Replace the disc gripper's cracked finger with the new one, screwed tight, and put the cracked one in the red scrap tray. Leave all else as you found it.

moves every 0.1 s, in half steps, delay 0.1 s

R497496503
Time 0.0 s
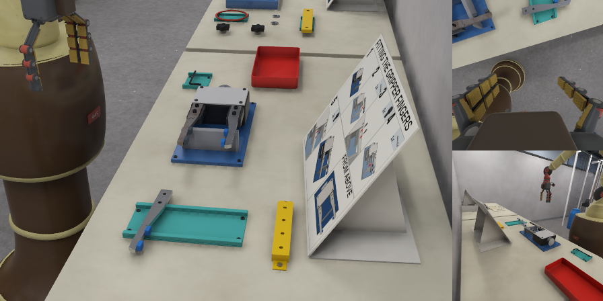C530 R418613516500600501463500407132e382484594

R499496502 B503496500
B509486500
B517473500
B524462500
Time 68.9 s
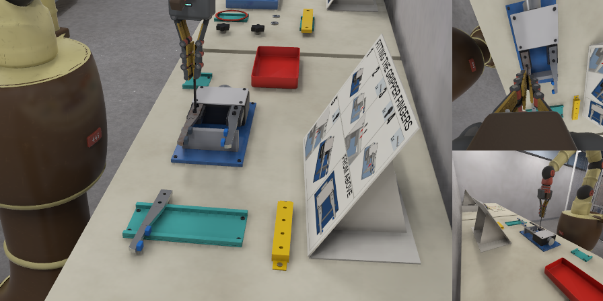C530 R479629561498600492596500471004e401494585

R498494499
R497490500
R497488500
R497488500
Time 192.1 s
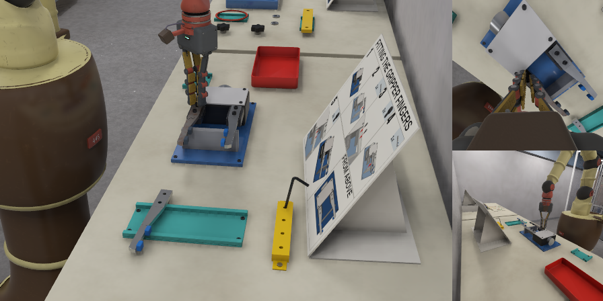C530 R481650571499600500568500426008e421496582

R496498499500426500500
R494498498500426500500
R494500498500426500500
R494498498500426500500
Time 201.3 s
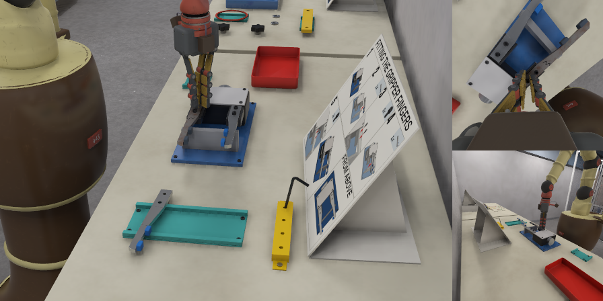C530 R481650569500600500424500434009e421496582

R499496502500426500500
R497498503500426500500
R497498503502426501500
R496498502502426501500
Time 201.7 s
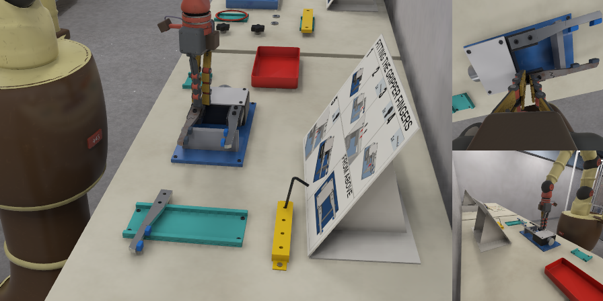C530 R481650569500600500470500404009e421496582

R496498502500426500500
R496498502500426500500
R496498502500426500500
R494496501500426500500
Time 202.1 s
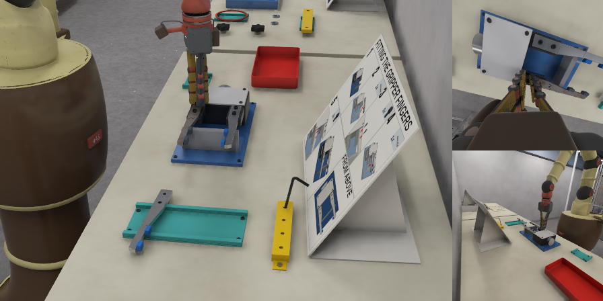C530 R481650570499600500525500403009e421496582

R494496501500426500500
R494496501500426500500
R494498501500426500500
R496498499500426500500
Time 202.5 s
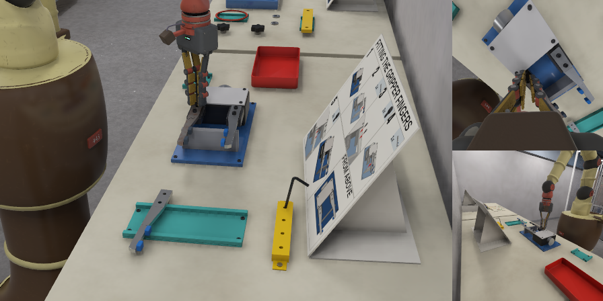C530 R481650571499600500568500426009e421496582

R494498498500426500500
R494498498500426500500
R493498496500426500500
R493496496500426500500
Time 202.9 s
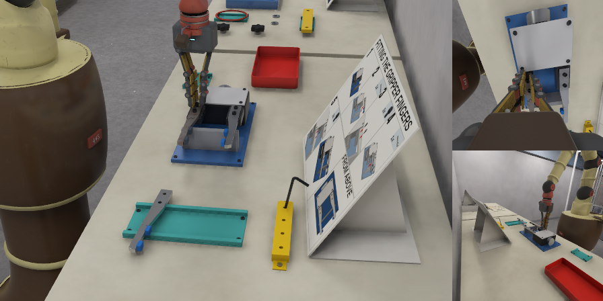C530 R480650571500600500598500480009e421496582

R494496495500426500500
R494496495498426499500
R495494496498426499500
R495494496498426499500
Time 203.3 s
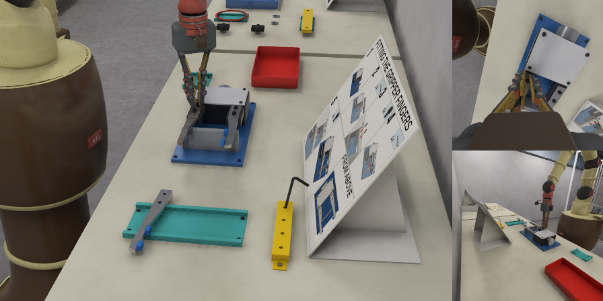C530 R479650571500600500594500534009e420495582

R497494495500428500500
R497494495500436500500
R498494496500446500500
R498494496498458499500
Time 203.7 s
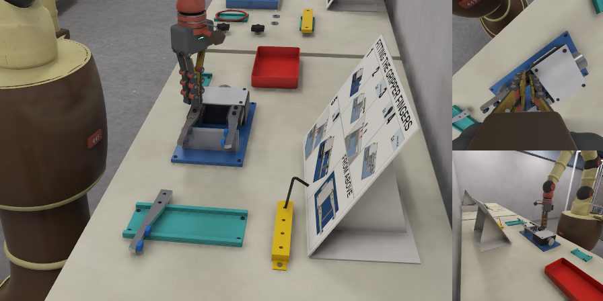C530 R478650571499600500564500577009e419495582

R498494496498470499500
hold
R497496500500496500500
hold
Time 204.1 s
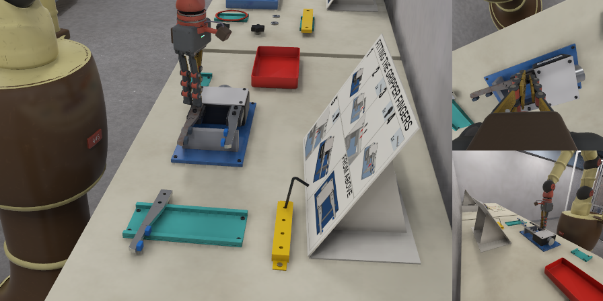C530 R478649570500600499545501589009e419495582

hold
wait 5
R498496499
R498494499
R498492499
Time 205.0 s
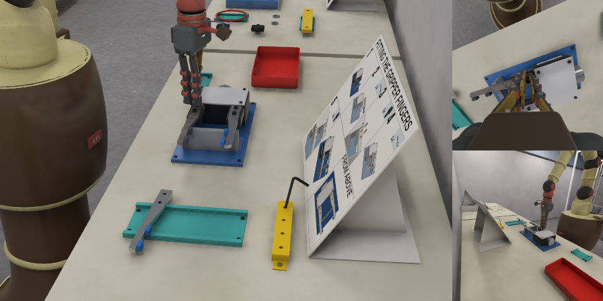C530 R478649570500600499544501590009e419495583

R497488500
R497486500
R497486497
R497486497
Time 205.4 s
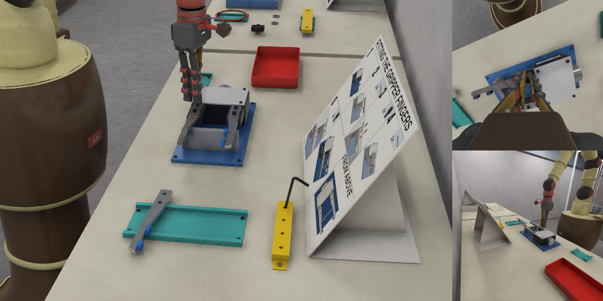C530 R478647570500600499544501590009e418494583

R497486497
R497486500
R497486500
R498488499
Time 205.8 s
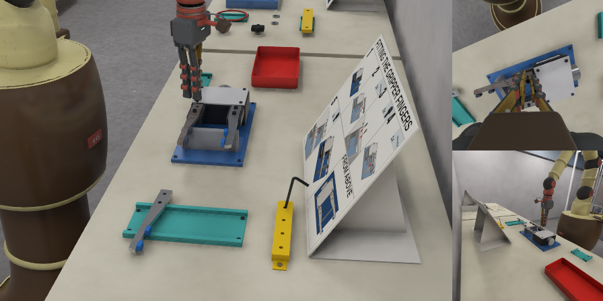C530 R478645570500600499544501590009e416493583

R497492497
R497494497
hold
hold
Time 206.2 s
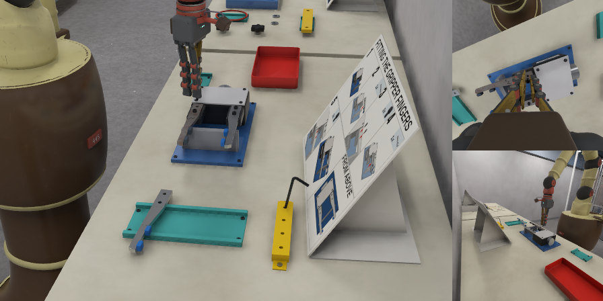C530 R478644570500600499544501590009e415492583

hold
R498496499500504500500
R499494494500506500500
R500490490500510500500
R500488487500512500500
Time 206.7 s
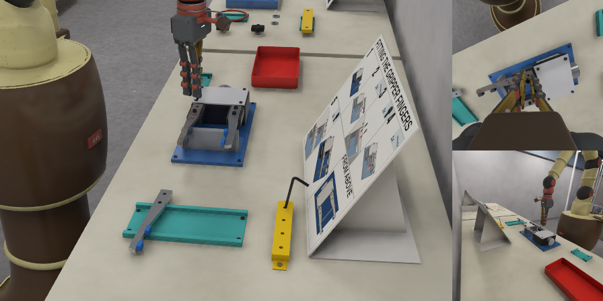C530 R479643570500600499547501588009e415492583

R501486486500514500500
R503486484500518500500
R502484481500522500500
R502482478500524500500
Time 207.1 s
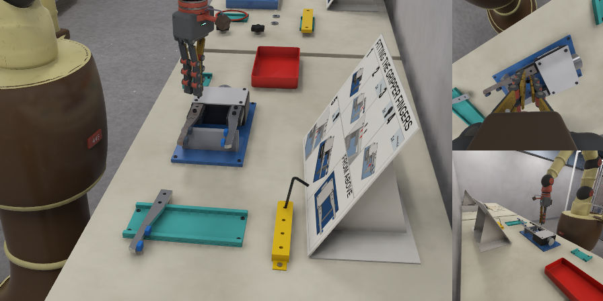C530 R479641567500600499556501583009e414492582

R503480474500526500500
R506480471500528500500
R507482467500532500500
R508482462498534499500
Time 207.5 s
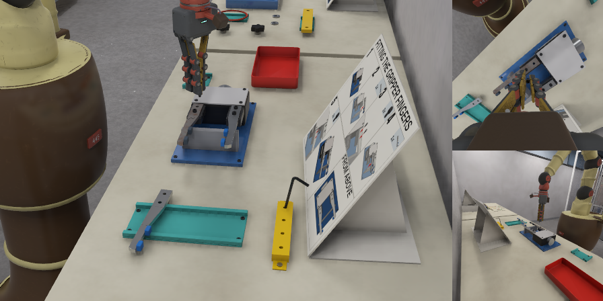C530 R481637561499600500573501568009e413491581

R509486458498536499500
R508488455500538500500
R508490452500538500500
R511492449500538500500
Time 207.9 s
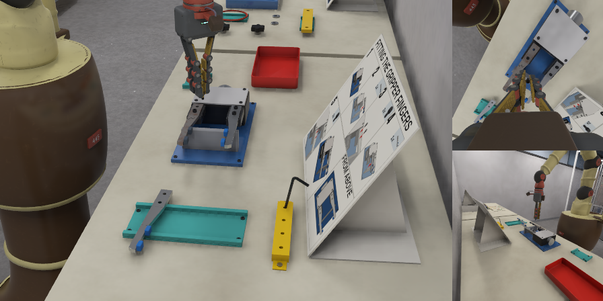C530 R483635552499600500589501546009e414491577

R510494446498540499500
R512494445498538499500
R513494440500538500500
R511494436500538500500
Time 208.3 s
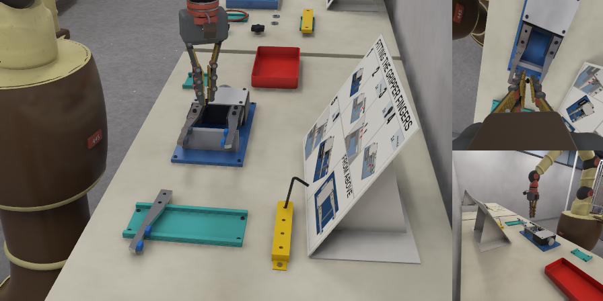C530 R486634540500600500598500518009e417493573

R510498434497538500500
R510496434497540500500
R510496434498540499500
R510496434498538499500
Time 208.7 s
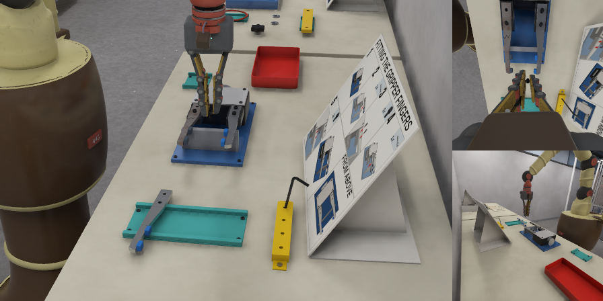C530 R489634526499600500599501489009e420495566

R512496435500538500500
R512496438500538500500
R513496440497538500500
R513496440497538500500
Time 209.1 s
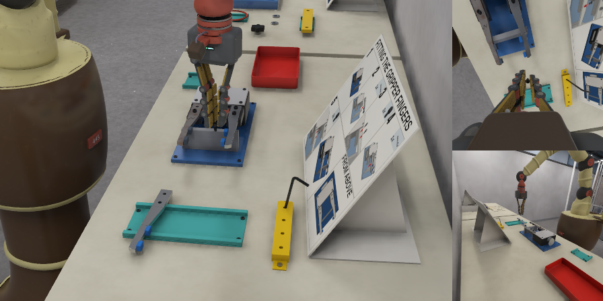C530 R492634512499600501592501461009e424499559

R514496445498540499500
R516496446500540500500
R517496447498538499500
R518498450497538500500
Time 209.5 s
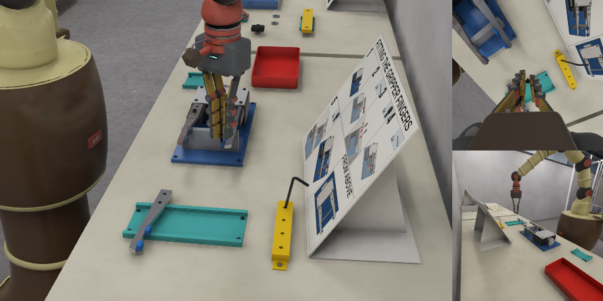C530 R496633500499600501577501436009e427503552

R516500451497538500500
R516502451500538500500
R515506450500538500500
R515508450498540499500
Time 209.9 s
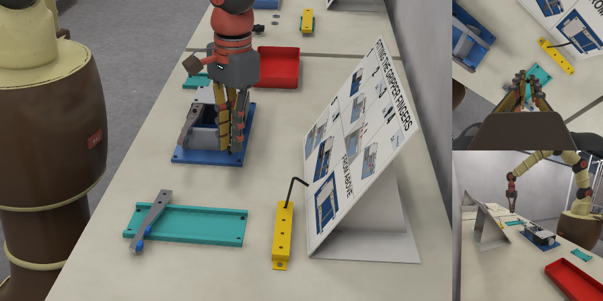C530 R500634489499600501555501417009e431508546

R516506451498540499500
R517506454498538499500
R515508456498538499500
R516510459498538499500
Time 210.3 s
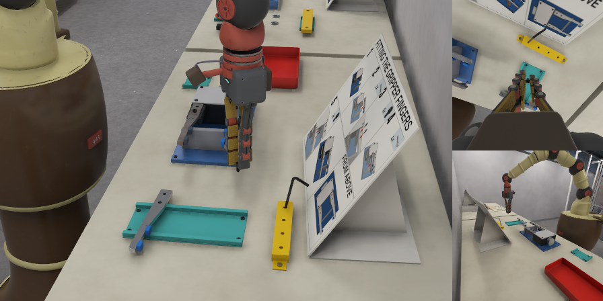C530 R504637478499600501529501404009e435514539

R519512458498538499500
R520516460499538502500
R522514461499540502500
R524512465498538499500
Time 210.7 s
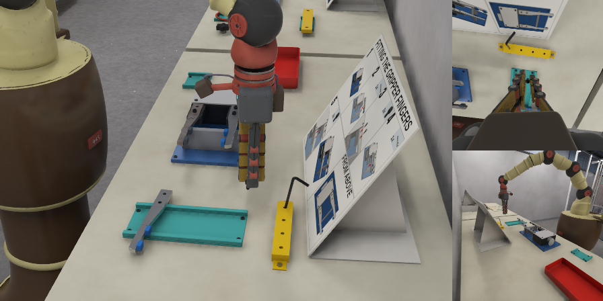C530 R508640468499600501500501400009e439522532

R524514468498536499500
R525516469498536499500
R528520469498534499500
R530524470498530499500
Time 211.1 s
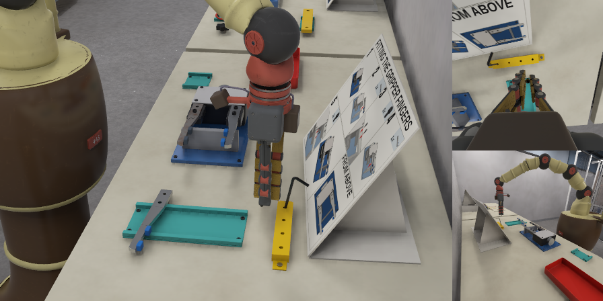C530 R514644461499600501472501404009e443531527

R529526474498526499500
R525530482498524499500
R516528490498522499500
R508526494498518499500
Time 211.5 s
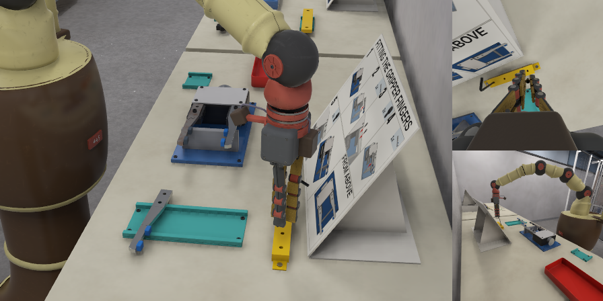C530 R520651455499600501454501411009e448542522

R503522497498512499500
R499524502
R499522504498502499500
R499520504
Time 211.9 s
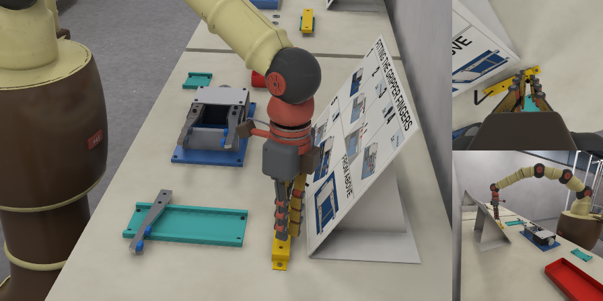C530 R521657454500600501447501415009e450548521

R497510503
hold
hold
hold
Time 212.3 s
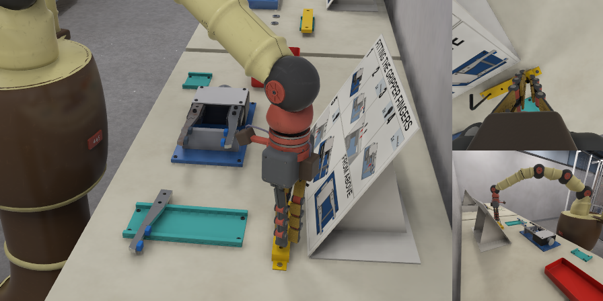C530 R521660454500600501447500415009e450549521

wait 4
R501496506
hold
hold
hold
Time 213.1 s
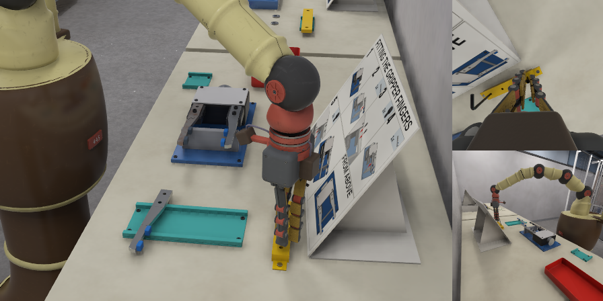C530 R521660454500600501447501415009e450549521

R498496506
hold
R499498507
hold
R499500504
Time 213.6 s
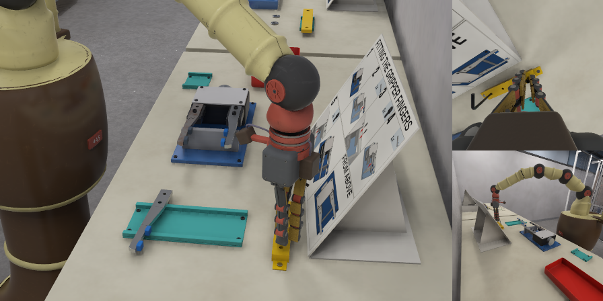C530 R521660455500600501447500415009e450549521

hold
R497500503
hold
R497498503
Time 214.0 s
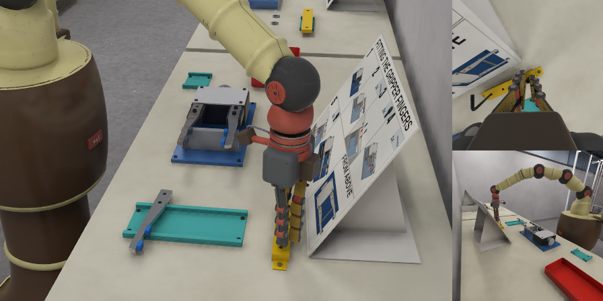C530 R522661455500600501447500415009e450549521

R499498502
R499500502
R499502504
R497496503
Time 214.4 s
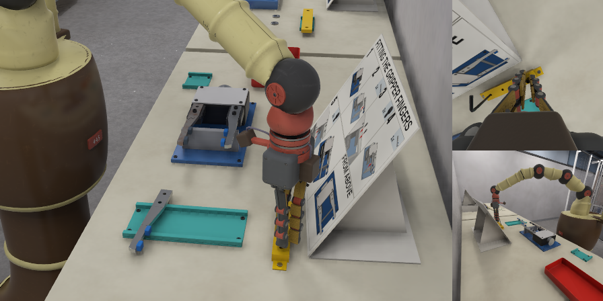C530 R522661455500600501447501415009e451549521

hold
hold
hold
R499496504
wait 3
R499496502
R497496500
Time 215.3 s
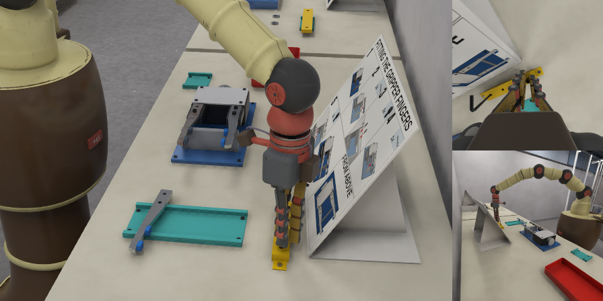C530 R522661455500600501447500415009e451549521

hold
hold
R497494503
hold
hold
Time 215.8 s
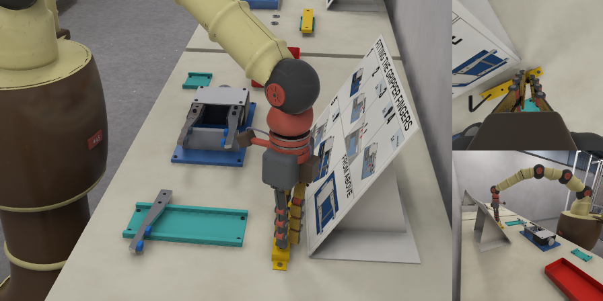C530 R521661455500600501447501415009e450549521

hold
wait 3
R499496502
hold
hold
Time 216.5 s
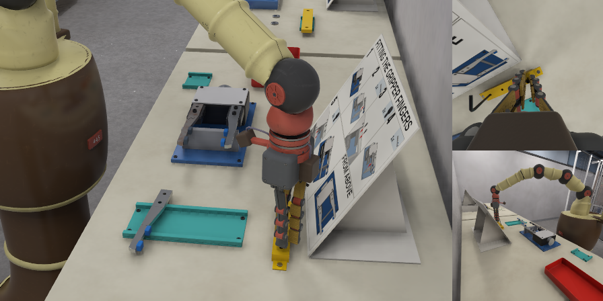C530 R521661455500600501447501415009e450549521

hold
R497496503
R497498503
hold
R497498503
R497498503
R497498503
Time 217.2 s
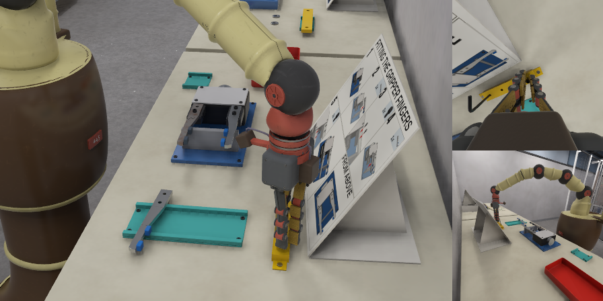C530 R521662455500600501447501415009e450550521

R499500504
R499500504
R499500502
R499500502
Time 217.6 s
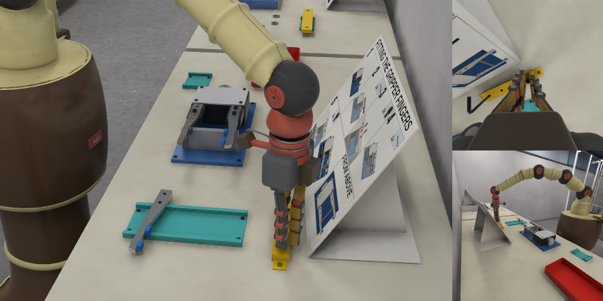C530 R521662455500600501447501415009e451550521

hold
R499500504
hold
R497498503
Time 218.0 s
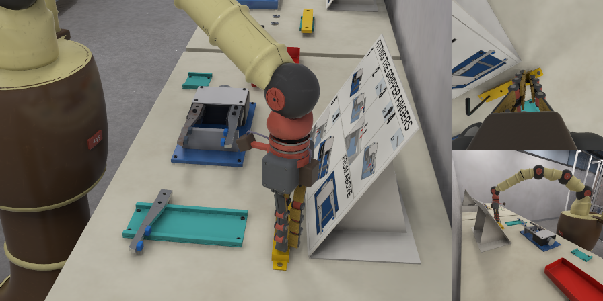C530 R521663455500600501447501415009e451551521

R497498503
hold
hold
R500498503
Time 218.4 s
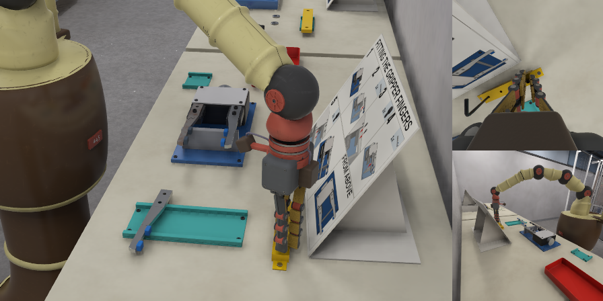C530 R521664455500600501447501415009e451551521

R499498502
R497498503
R497498503
R497500503
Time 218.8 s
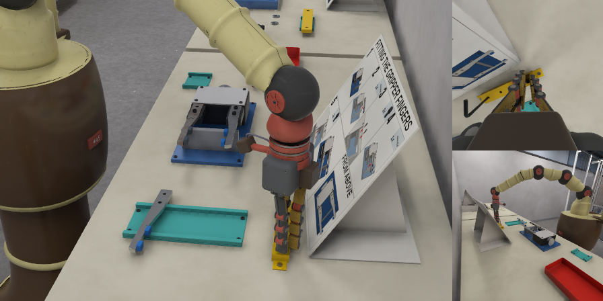C530 R521664455500600501447501415009e451551520

hold
hold
R497496503
hold
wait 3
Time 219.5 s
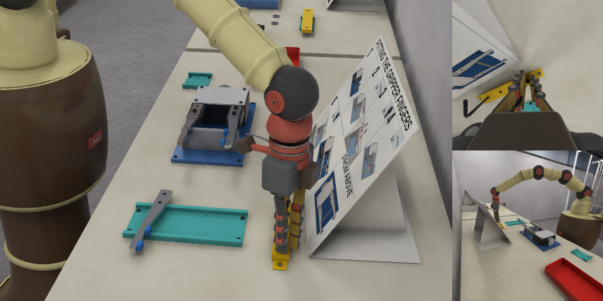C530 R521664455500600501447501415009e451551520

hold
R499496502500500500507
hold
hold
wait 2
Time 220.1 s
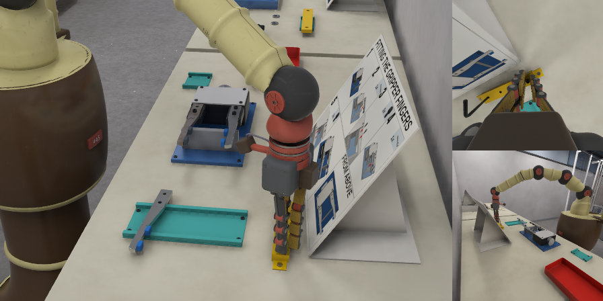C530 R521664455500600501447501415014e451551520

hold
R499494504
R499484504
R499470504
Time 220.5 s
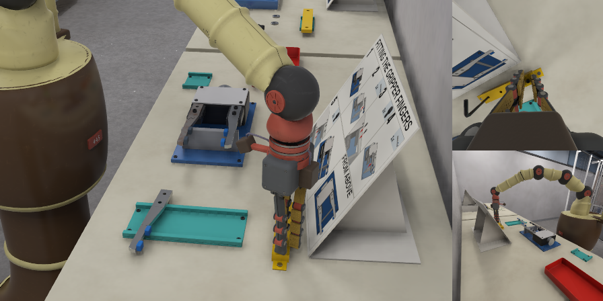C530 R521664455500600501447501415016e451551520

R497458503500502500500
R495452506500506500500
R490450510500514500500
R480444518500522500500
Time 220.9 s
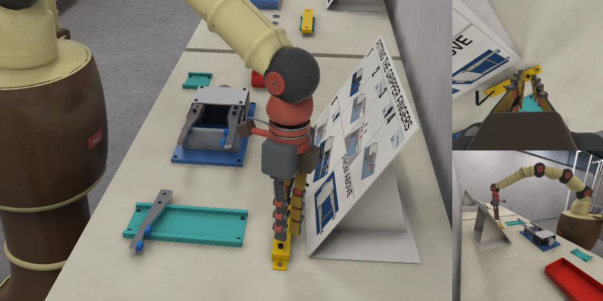C530 R521656455500600501444501417016e450547522

R471438526500528500500
R464438535500532500500
R461446541502534501500
R462460546502536501500
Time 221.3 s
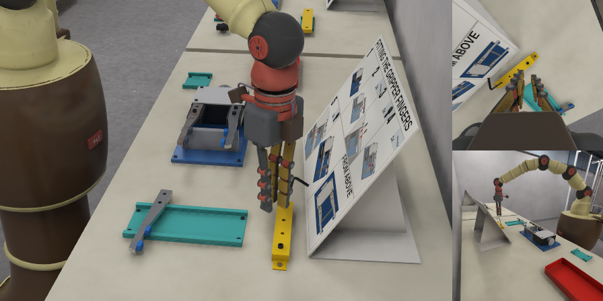C530 R515644461501600500428501431016e444533526

R462470549500538503500
R464478556500540503500
R468478561502540501500
R468482567502540501500
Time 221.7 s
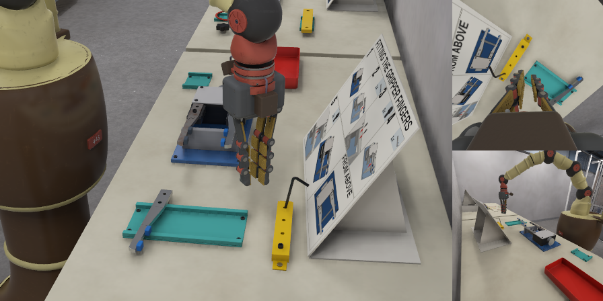C530 R508639470500600500413500451016e439521533

R470484571502540501500
R473486574500538500500
R472488575500538500500
R473490574502540501500
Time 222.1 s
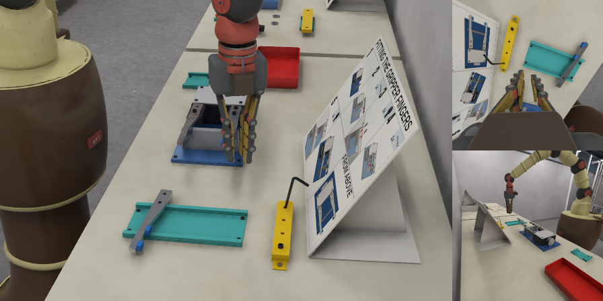C530 R501636487500600500402500482016e433511542

R475492572502540501500
R476492571502540501500
R473494571502540501500
R475496572500538500500
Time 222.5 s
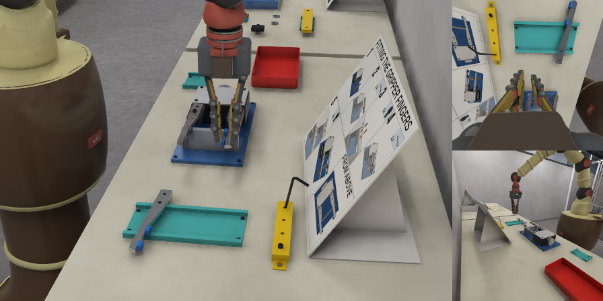C530 R496635502500600500401500512016e428504551

R477496572501538498500
R479498576503540500500
R482498576502540501500
R484500577502540501500
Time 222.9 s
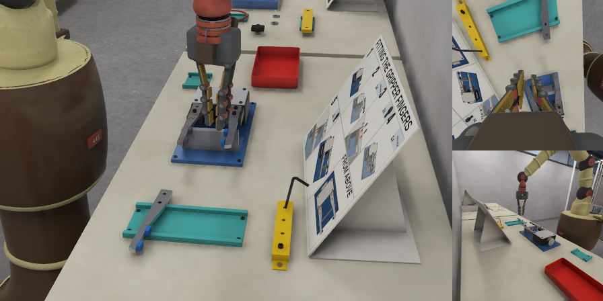C530 R491635518500600500409500541016e423499560

R485502575500538500500
R482502573500538500500
R482502573503540500500
R480504572503540500500
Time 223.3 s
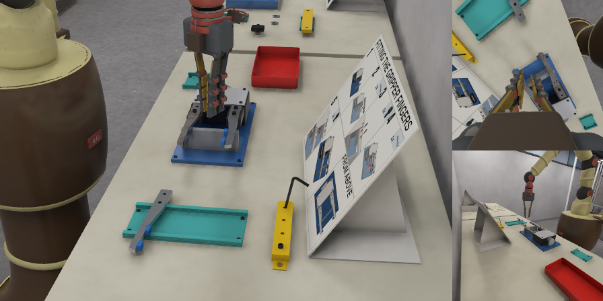C530 R488636534500600499424501565016e420495568

R481508567500540500500
R481506562500540500500
R480506556503540500500
R479506548503538500500
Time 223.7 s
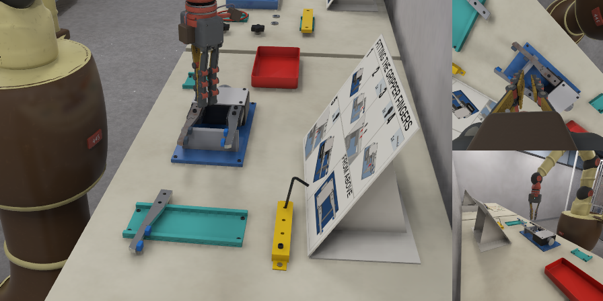C530 R484638548500600499447501585016e417493574

R479508542502538501500
R481510536501536498500
R482518532501532498500
R484522526500530500500
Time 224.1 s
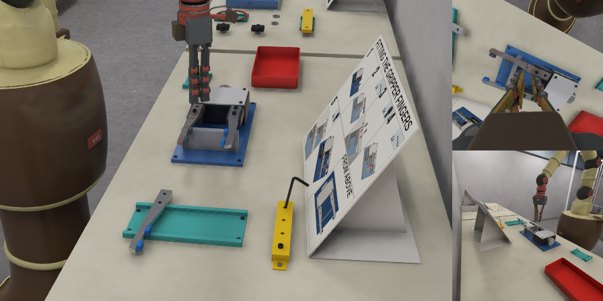C530 R480641557500600499472501596016e415492578

R486522520502526501500
R487520515501522498500
R490516512501518498500
R490512510500514500500
